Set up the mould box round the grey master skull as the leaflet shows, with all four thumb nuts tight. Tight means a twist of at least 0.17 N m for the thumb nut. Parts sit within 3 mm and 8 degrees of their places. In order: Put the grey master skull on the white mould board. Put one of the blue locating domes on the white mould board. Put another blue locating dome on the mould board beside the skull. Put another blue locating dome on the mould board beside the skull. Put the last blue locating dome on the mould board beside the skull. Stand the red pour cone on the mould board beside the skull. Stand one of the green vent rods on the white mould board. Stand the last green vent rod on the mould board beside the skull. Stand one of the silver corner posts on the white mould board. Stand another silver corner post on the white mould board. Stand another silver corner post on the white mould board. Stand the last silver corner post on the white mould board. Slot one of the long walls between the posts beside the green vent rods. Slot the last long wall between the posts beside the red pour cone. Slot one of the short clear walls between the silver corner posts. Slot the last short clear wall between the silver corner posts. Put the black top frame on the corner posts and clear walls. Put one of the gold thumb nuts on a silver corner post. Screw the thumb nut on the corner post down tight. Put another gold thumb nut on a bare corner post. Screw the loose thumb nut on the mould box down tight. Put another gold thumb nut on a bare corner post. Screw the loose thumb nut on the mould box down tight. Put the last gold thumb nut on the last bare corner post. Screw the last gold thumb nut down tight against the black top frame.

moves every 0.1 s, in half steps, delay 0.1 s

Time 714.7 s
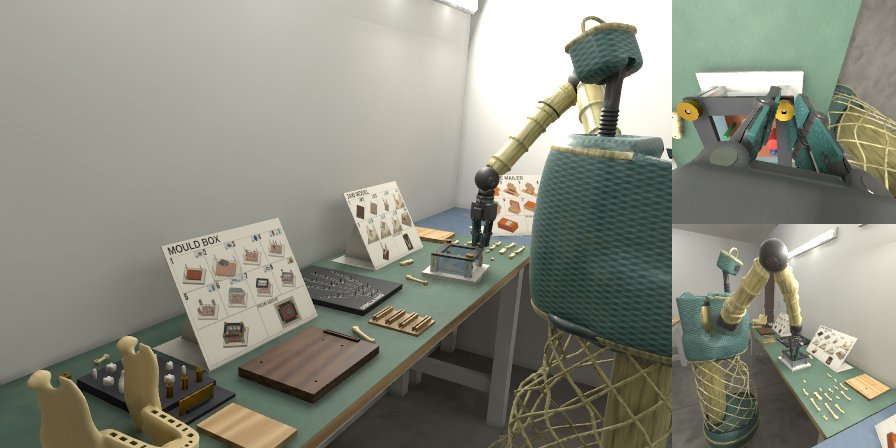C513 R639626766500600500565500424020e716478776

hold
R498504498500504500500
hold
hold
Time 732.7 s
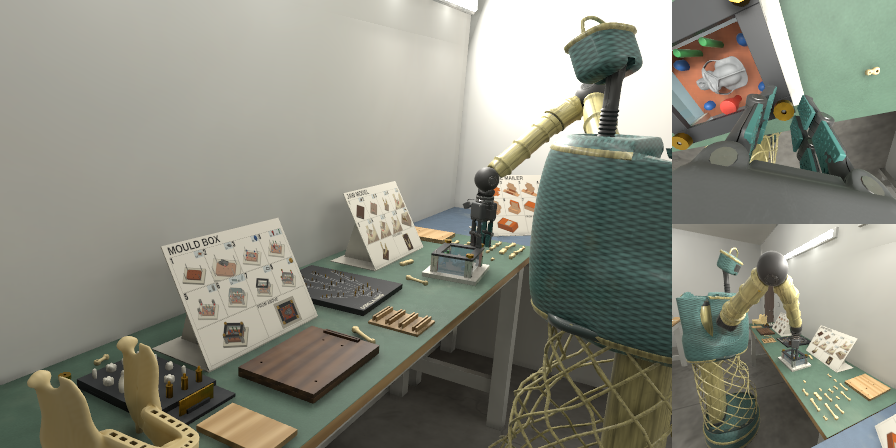C513 R638626766500600500583500556031e729493785

R500498500500396500500e516524510
R500498500500396500500
R500500498500398500500e516522510
R500500498500398500500
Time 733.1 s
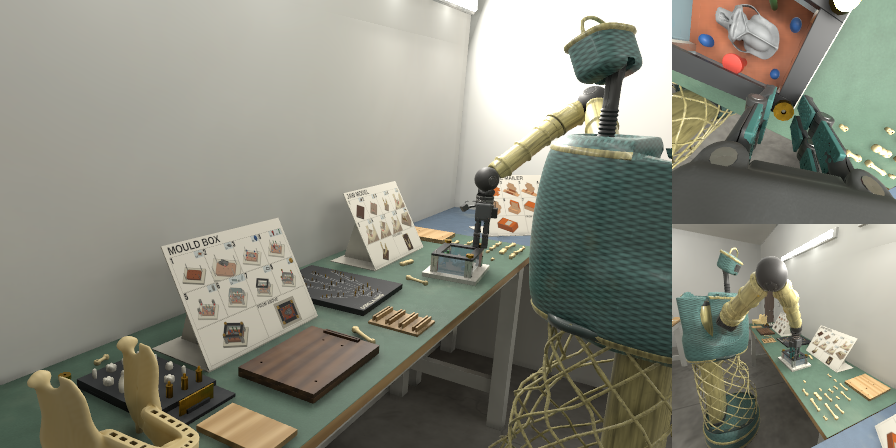C513 R638626766500600500509500600031e734499788

R500500500500398500500e510520506
R500500500500398500500e512520506
R500500498500396500500e508520506
R498498498500396500500e508518506
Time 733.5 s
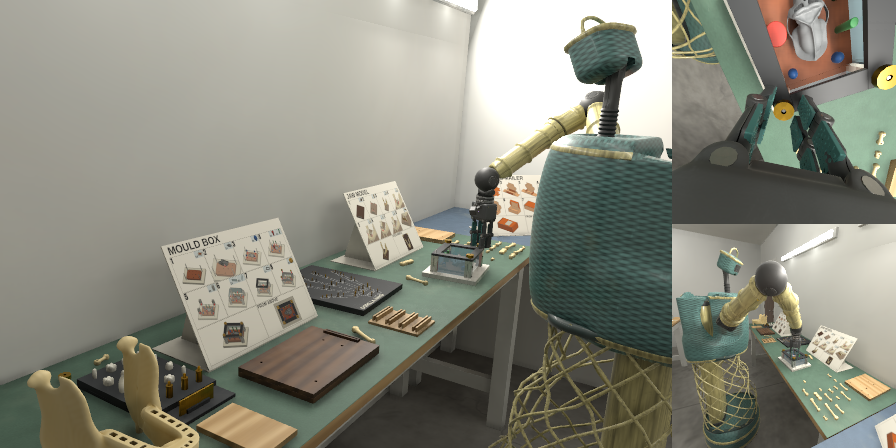C513 R638626766500600500445500583031e736502789

R498500500500398500500
R500500500500398500500e508516506
R500500498500396500500e510518506
R500500498500396500500
